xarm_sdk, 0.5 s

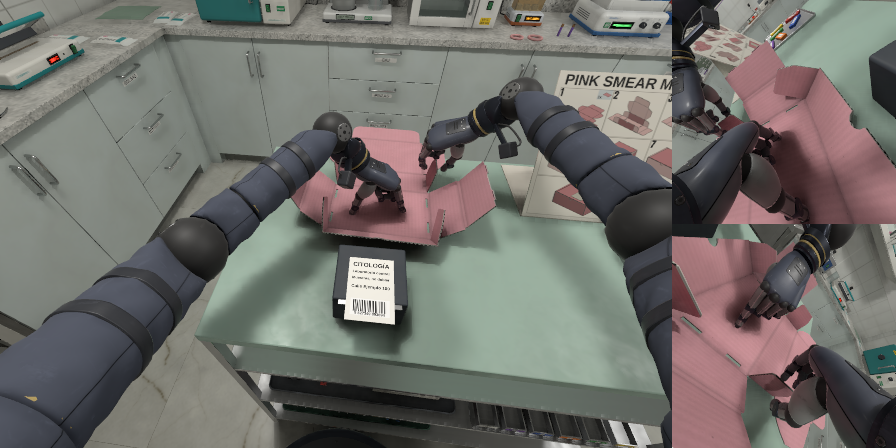R 710 -237 926, 25 -4 -97, 15 99 0, 17, tips 15 24 124, 15 70 125, 7 43 74, -10 40 66, -21 39 59. L 605 -96 882, 1 0 -100, -6 100 0, 71, tips 15 12 123, 15 -104 124, 6 -44 74, -10 -41 66, -21 -39 60. Base. Head 0 49. Camera 123 1 1381, 66 0 -75, 0 -100 0
right.set_servo_cartesian([709.6, -236.5, 925.7, -179.9, 14.8, 171.5])
right.set_gripper_position(152)
right.move_thumb(15.2, 24.4, 124.3)
right.move_index(15.0, 69.6, 125.1)
right.move_middle(6.6, 43.4, 73.6)
right.move_ring(-9.8, 39.9, 65.7)
right.move_little(-21.3, 39.3, 59.2)
left.set_servo_cartesian([605.0, -96.1, 882.5, 180.0, 0.8, -176.5])
left.set_gripper_position(626)
left.move_thumb(15.1, 11.8, 122.7)
left.move_index(15.1, -104.0, 124.2)
left.move_middle(6.1, -43.6, 74.0)
left.move_ring(-9.6, -40.7, 66.1)
left.move_little(-21.0, -39.2, 59.6)
base.move(0.0, 0.0, 0.0)
head.move(0.1, 48.9)

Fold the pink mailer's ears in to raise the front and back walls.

right.set_servo_cartesian([710.2, -236.9, 922.0, -180.0, 14.9, 171.4])
right.set_gripper_position(109)
right.move_thumb(15.2, 29.4, 124.3)
right.move_index(15.0, 65.6, 125.1)
right.move_middle(6.6, 43.5, 73.8)
right.move_ring(-9.8, 39.8, 65.6)
right.move_little(-20.6, 38.6, 58.6)
left.set_servo_cartesian([604.9, -92.4, 857.5, 178.6, 0.0, -176.5])
left.set_gripper_position(489)
left.move_thumb(15.5, 6.1, 123.9)
left.move_index(17.1, -93.0, 127.9)
left.move_middle(6.1, -43.7, 73.4)
left.move_ring(-9.6, -40.7, 66.3)
left.move_little(-21.6, -39.3, 60.0)
head.move(0.2, 48.8)
